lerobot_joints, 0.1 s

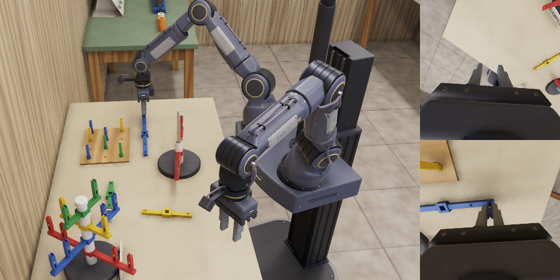R joints 41 35 7 87 -27 48 -5, 431 -496 44, 1 0 -100, -25 -97 0, 12. L joints 1 22 -26 72 -9 80 -6, 468 438 271, 0 0 -100, 31 -95 0, 34. Torso joints 504. Base. Camera 818 1098 1071, -32 -74 -59, -92 38 3
{"right_j1.pos": 41.4, "right_j2.pos": 34.9, "right_j3.pos": 7.1, "right_j4.pos": 87.2, "right_j5.pos": -27.2, "right_j6.pos": 48.5, "right_j7.pos": -5.0, "right_grip.pos": 11, "left_j1.pos": 1.4, "left_j2.pos": 21.8, "left_j3.pos": -26.0, "left_j4.pos": 71.6, "left_j5.pos": -8.8, "left_j6.pos": 80.0, "left_j7.pos": -6.0, "left_grip.pos": 31, "t1.pos": 504.1, "forward.pos": 0.0, "left.pos": 0.0, "turn_left.pos": 0.0}

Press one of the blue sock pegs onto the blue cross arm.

{"right_j1.pos": 41.4, "right_j2.pos": 35.0, "right_j3.pos": 7.0, "right_j4.pos": 87.3, "right_j5.pos": -27.2, "right_j6.pos": 48.2, "right_j7.pos": -5.0, "right_grip.pos": 30, "left_j1.pos": 1.3, "left_j2.pos": 21.7, "left_j3.pos": -26.0, "left_j4.pos": 71.6, "left_j5.pos": -8.8, "left_j6.pos": 80.1, "left_j7.pos": -6.0, "left_grip.pos": 31, "t1.pos": 503.8, "forward.pos": 0.0, "left.pos": 0.0, "turn_left.pos": 0.0}
